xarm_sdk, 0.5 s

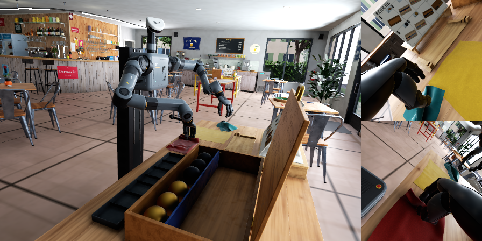R 405 -151 15, 1 1 -100, 2 100 1, 3, tips 18 41 120, 25 59 123, 6 62 123, -14 61 121. L 558 180 123, 0 0 -100, -93 37 0, 44, tips 17 -16 123, 26 -77 125, 6 -77 125, -15 -77 121. Base. Camera 848 -1445 495, -34 90 -26, 93 37 6
right.set_servo_cartesian([405.3, -150.8, 15.0, 179.5, 0.3, 178.8])
right.set_gripper_position(24)
right.move_thumb(18.1, 41.4, 119.8)
right.move_index(24.6, 58.9, 122.9)
right.move_middle(5.6, 62.3, 123.1)
right.move_ring(-13.8, 60.6, 121.1)
left.set_servo_cartesian([558.4, 179.8, 122.9, 179.9, 0.1, -111.4])
left.set_gripper_position(390)
left.move_thumb(16.8, -16.4, 123.5)
left.move_index(26.3, -76.9, 124.5)
left.move_middle(5.6, -76.9, 124.6)
left.move_ring(-15.3, -77.3, 121.3)
base.move(0.0, 0.0, 0.0)

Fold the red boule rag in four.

right.set_servo_cartesian([404.5, -158.7, 12.4, 179.8, 0.1, 178.7])
right.set_gripper_position(0)
right.move_thumb(19.0, 51.5, 116.7)
right.move_index(23.5, 49.6, 120.6)
right.move_middle(5.6, 56.7, 122.1)
right.move_ring(-13.6, 56.9, 121.1)
left.set_servo_cartesian([558.6, 179.6, 122.8, 179.8, 0.1, -111.4])
left.set_gripper_position(388)
left.move_thumb(17.0, -17.0, 123.9)
left.move_index(26.3, -76.2, 125.0)
left.move_middle(5.6, -76.1, 124.9)
left.move_ring(-15.6, -77.9, 121.2)
base.move(0.1, 0.0, 0.0)
